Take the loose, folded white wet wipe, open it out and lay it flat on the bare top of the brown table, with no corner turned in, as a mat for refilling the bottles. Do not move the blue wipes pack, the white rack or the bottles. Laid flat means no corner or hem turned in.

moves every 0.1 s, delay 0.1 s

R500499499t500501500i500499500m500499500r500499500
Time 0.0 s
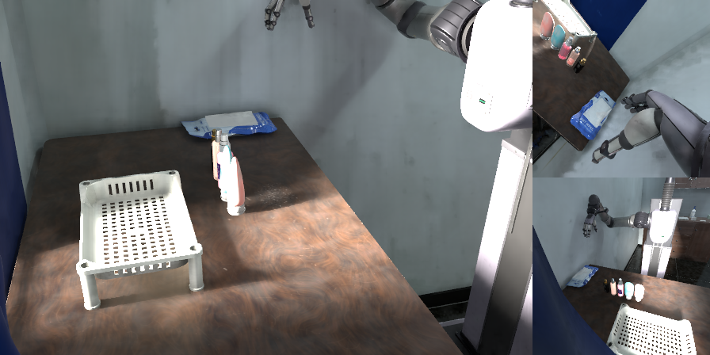C528 R513572577500600499403500476081t513490603i518589604m503589605r489590602e592573600

R498502498500502500500t500503501i500498501
R496505498500506500500t500508502i500495501m500497500r500498500
R493510497500510500500t500501500i500499500m500498500r500498500
R491512496500512500500t500501500i500499500m500499500r500499500
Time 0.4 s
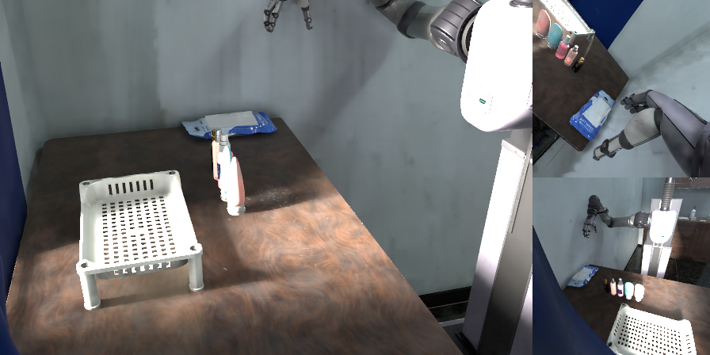C528 R512573576500600499402500480080t513494605i518585605m503588605r489588602e592573600

R489514495500514500500i500500501m500498500r500498500
R488515495500515500500t500501500i500498500m500499500r500499500
R487516495500517500500t500504501i500497501r500496500
R486517494501518500500t500511502i500493501m500498500r500495500
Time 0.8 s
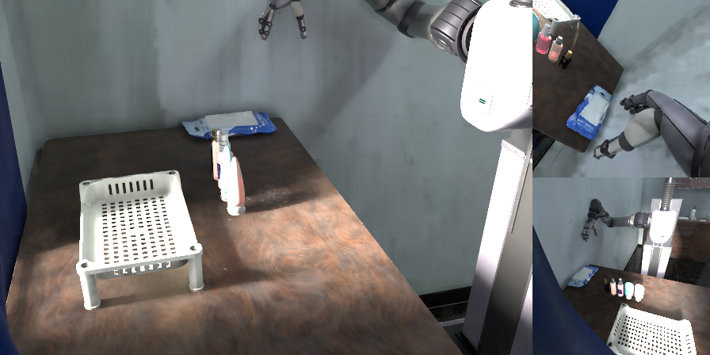C528 R508578575500600499400500497078t513494604i518583606m503586605r490586602e592572600

R485518493501519500500t500503500i500500499m500495500
R484520493501520501500t500502499i500502498m500495500r500496500
R484521493500522501500t500500499i500505498m500495500r500496500
R484521494500522500500t500502499i500504498m500495500r500496500
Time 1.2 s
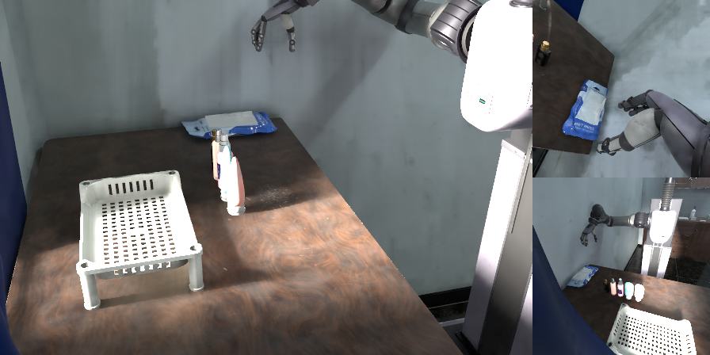C528 R502585574500600500402500520068t513500605i517578607m503582605r490581602e589570600

R484522494500523500500t500503500i500497498m500495500r500496500
R483523494500523500500t500508500i500504499m500498500r500499500
R483524493500524500500t501520499i500496500m500495500r500499500
R483524493500524500500t500503500i500502499m500495500r500496500
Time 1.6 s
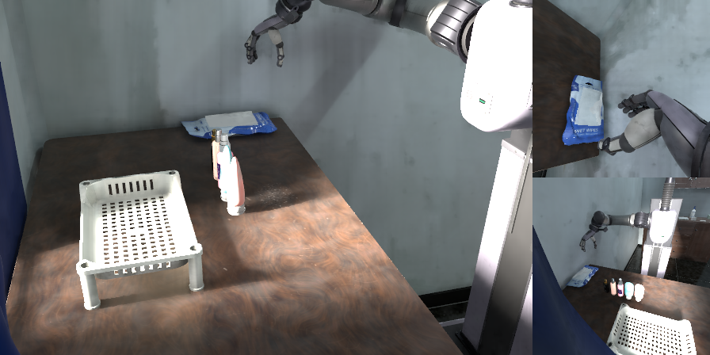C528 R496593572500600499411500546060t513505604i517579607m503577605r490577602e583566600

R483524493501524501500t499500500i500493499m500495500r500495500
R483523493501523501500t499495500m500496500r500495500
R483522493501522501500t499500500i500492499m500496500r500495500
R483521493500522500500t500508500i500501500m500498500r500497500
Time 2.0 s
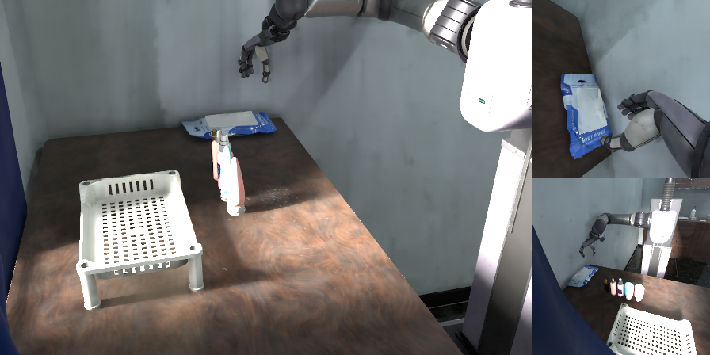C528 R490602570500600500428500569050t512509604i517573606m503571605r490572602e573561597

R484521494500521500500t501521497i500494500m500494499r500497500
R485520495500521500500t501500500i500498500m500499500r500496500
R486518495500519500500t501508499i500490499m500495500r500495500
R487517495500518500500t500493501i500498500
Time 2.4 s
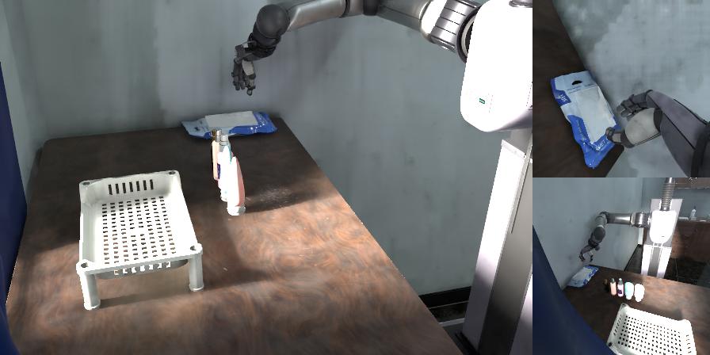C528 R484609569500600500448500585036t513519604i517568606m504567605r490568602e562557592

R488516495500517501500t500498500i500498500m500498500r500496500
R489515496500515501500t500504500i500497500m500499500r500497500
R491513496500514500500t500499500m500497500
R492511496500512500500t500507499i500495499m500498500
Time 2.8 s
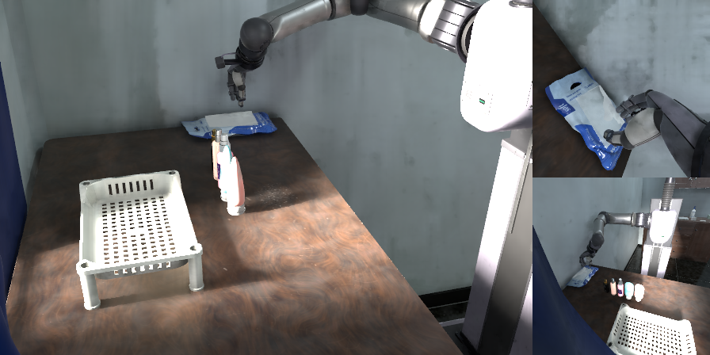C528 R480615568500600500466500594032t513519604i517564605m504564605r490563602e554556586

R494508497500509500500t499497500i500499500m500498500
hold
hold
hold
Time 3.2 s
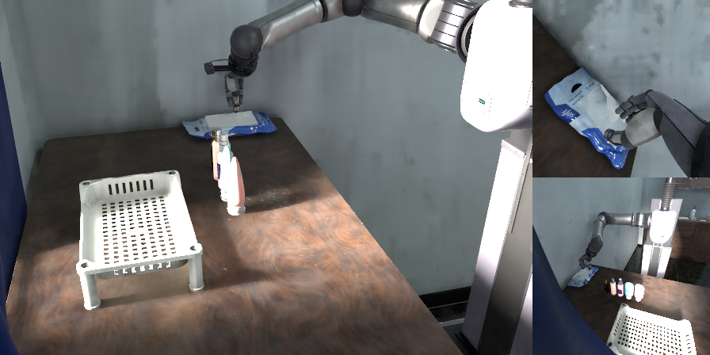C528 R478618567500600500476500597031t512518604i517562605m504562605r490563602e549556581

R501499499
hold
hold
R501498499
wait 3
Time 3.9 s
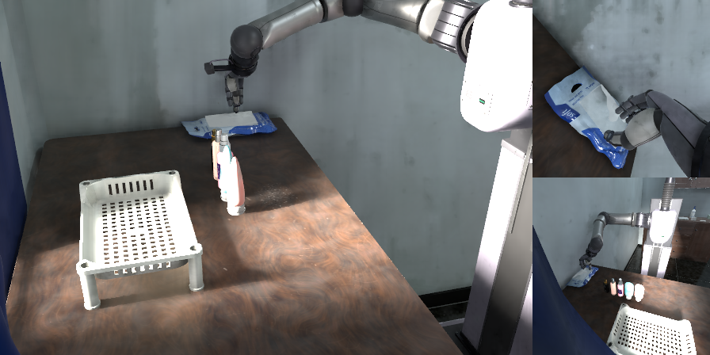C528 R478618567500600500476500597032t512517604i517562605m504562605r490563602e549555581

R500501501501500500500
R500504503
R500507504
R500508505501500500500r500499500
R499509506502501501500t501504500i500497500m500499500
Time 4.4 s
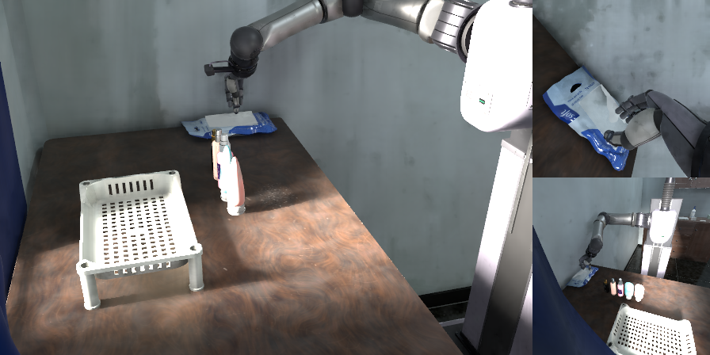C528 R478619568500600500476500597032t512517604i517562605m504562605r490563602e549556581

R498509506t500501500i500498500r500498500
R498510506502500501500t501505500i500497500m500499500
R499510507t500500501i501500500m500499500
R499510507t500503500i500498500
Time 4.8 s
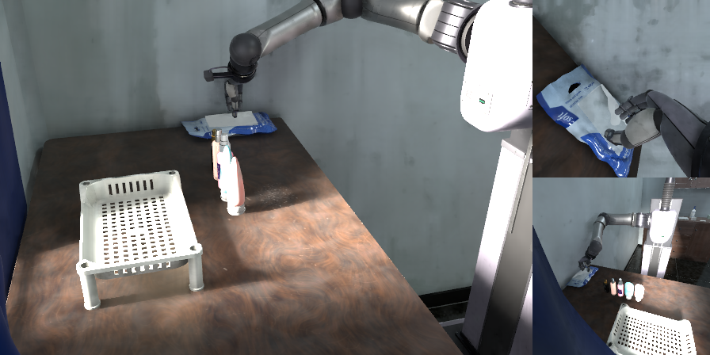C528 R477622571499600502476498597028t513519604i517560605m504561605r490561602e548557581

R499509506501500500500t500499500i501500500m500501500
R499507505t500499500m500499500
R499506503502500501500i500501500
R500503502501500501500
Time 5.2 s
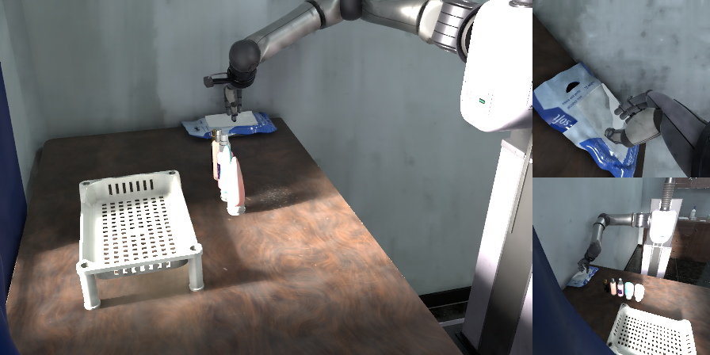C528 R476626573499600504476496597027t513520604i518559605m504561605r490561602e548558581

hold
hold
hold
R501500499
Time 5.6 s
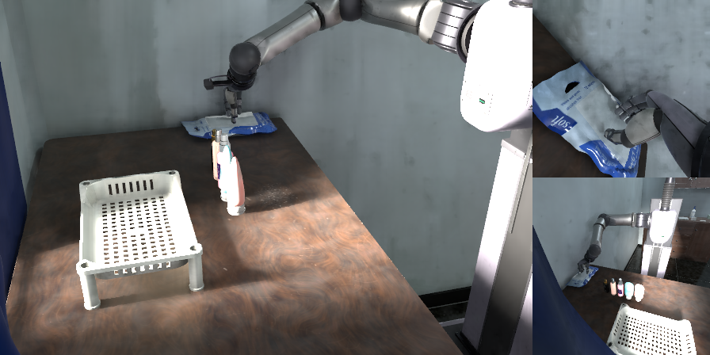C528 R476627574498600504476495597027t513519605i518560605m504560605r490561602e548558581

R500501499
R500502499
hold
hold
Rt500502500i500498500m500497500r500497500
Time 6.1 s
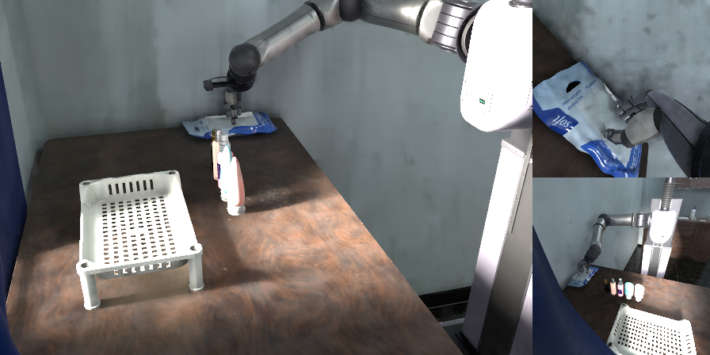C528 R476628574499600504476495597027t513519605i518560605m504560605r490561602e548558580

R501500501t500506499i500497500m500499500
R501500502t500504500i500497500m500498500r500497500
R500500503t500506499i500497500m500499500r500497500
R499499503t501517495i500490498m500495499
Rt500502500i500498500m500499500
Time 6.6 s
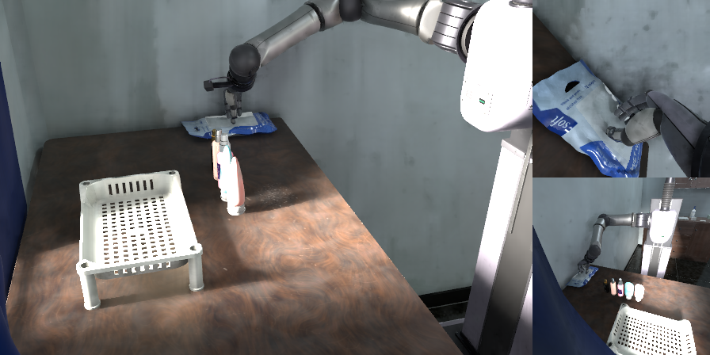C528 R476628574499600504476495597020t513524604i518556605m504558605r490557602e548558581

Rt501510497i500493498m500497499
Rt499491503i500504501m500500501
hold
Rt499491502
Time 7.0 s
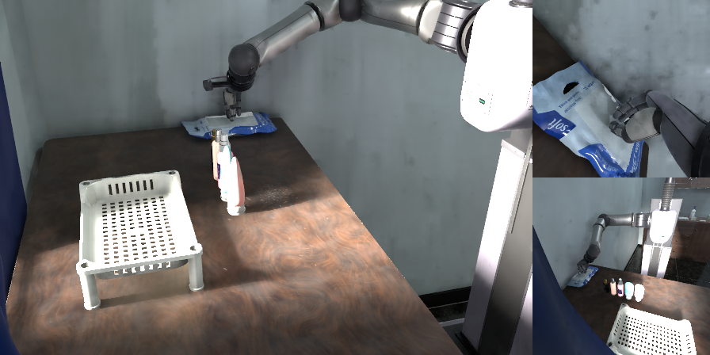C528 R476628575499600504476495597007t513533602i518550604m504555604r490556602e548558581

Rt500493500i500505500m500503500r500503500
R502499498
R502499496t500496500i500503500
R502498495t500496500i500504500m500504500r500504500e500503500
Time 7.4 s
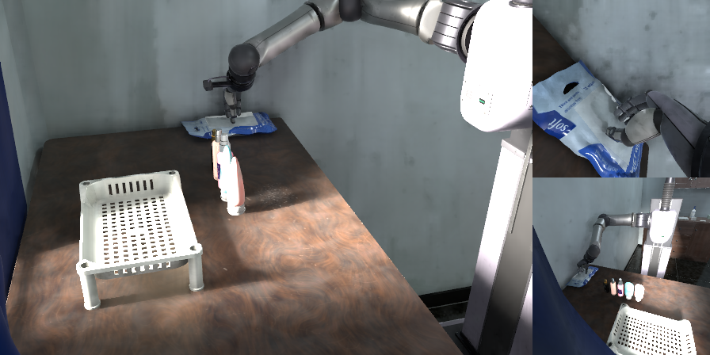C528 R476628575499600504476495597022t512522604i518557605m504557605r490558602e548558581

R502498495r500503500
R502499496
R501500498
R501501499
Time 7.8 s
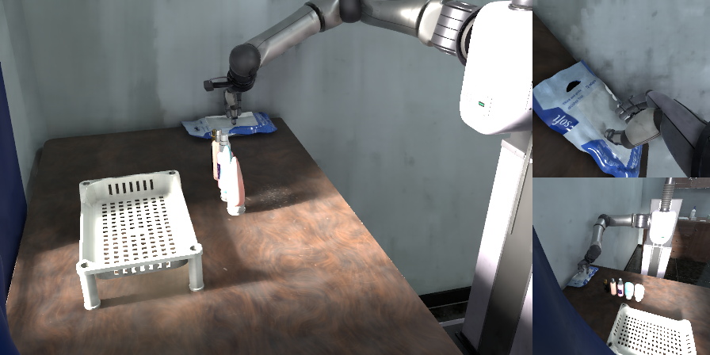C528 R476628574498600504476495597029t512519604i518560605m504561605r490561602e548559581

R500502499
hold
Rt500502500i500497500m500497500r500497500
R501500501t501507499m500498499r500495500
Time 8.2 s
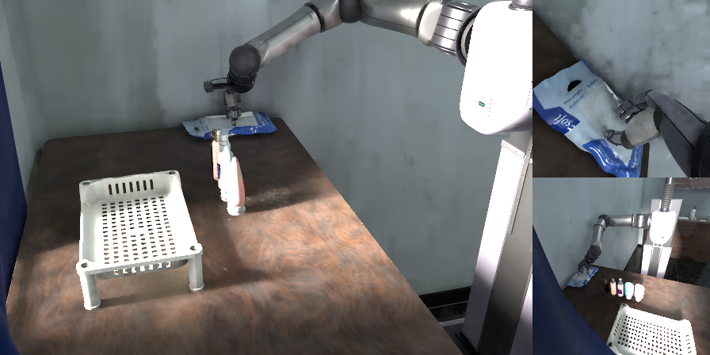C528 R476628573498600504476495597030t512519604i518561605m504561605r490561602e548559580

R500499502t501502500m500498500r500498500
Rt501507499i500497500m500498500r500496500
R500499501t500498500i500501500m500501500r499500500
Rt500498501i500501500m500499500r500501500
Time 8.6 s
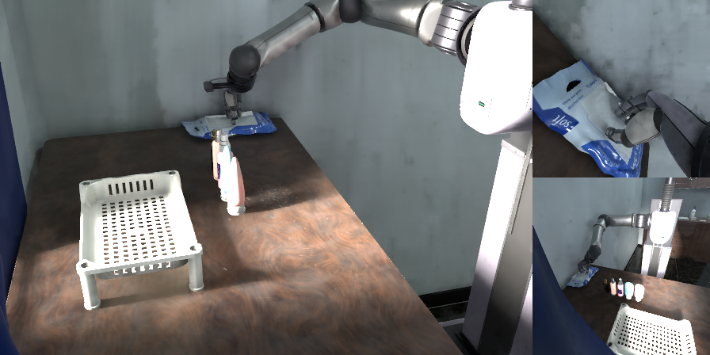C528 R476628574499600504476496597023t513523604i518558605m504558605r490558602e548559581

Ri500501500
hold
Rt500498500
Rt500498500m500501500
R501500500498500499500
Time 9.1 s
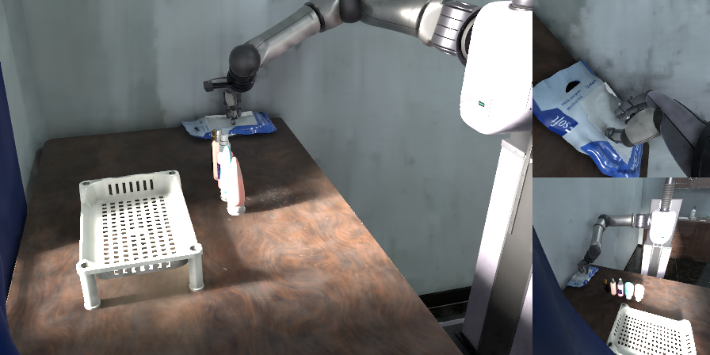C528 R476628574498600504476495597024t513521604i518558605m504558605r490558602e548559581

R500500500496500499500
R500500500494500499500
R500500500494500499500
hold
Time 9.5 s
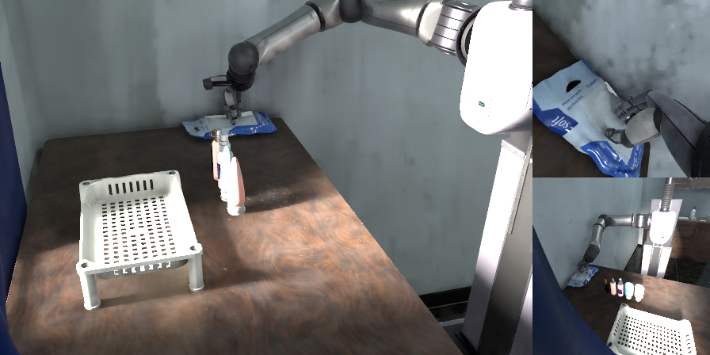C528 R476628574500600499476501597025t513520604i518558605m504558605r490558602e548559581

R501500499498500499500t500502500i500497500m500497500r500497500
R500500500t501513497i500494499m500497499r500495500
R500500502t503526491i499486496m500493498
Rt500504499i500498500m500499500r500496500
